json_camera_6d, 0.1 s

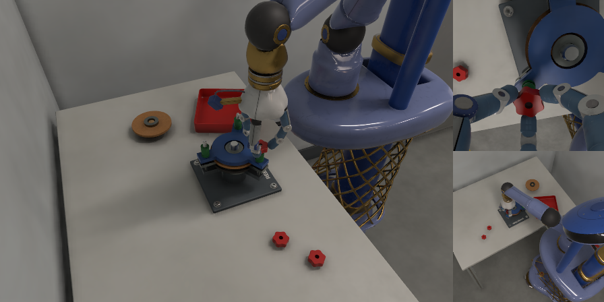R 70 -14 742, 1 73 69, 37 -64 67, 28, tips 0 -21 148, 19 11 147, -20 11 147. Camera 647, -1 -73 -69
{"arm": {"position": [0.070, -0.014, 0.742], "rotation": [-0.929, -0.244, 0.278, 0.370, -0.642, 0.672], "gripper": 0.028, "thumb": [0.000, -0.021, 0.148], "index": [0.019, 0.011, 0.147], "middle": [-0.020, 0.011, 0.147]}}

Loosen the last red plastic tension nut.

{"arm": {"position": [0.070, -0.013, 0.743], "rotation": [-0.944, -0.216, 0.249, 0.329, -0.652, 0.683], "gripper": 0.011, "thumb": [0.000, -0.005, 0.139], "index": [0.002, 0.000, 0.137], "middle": [-0.001, 0.000, 0.136]}}
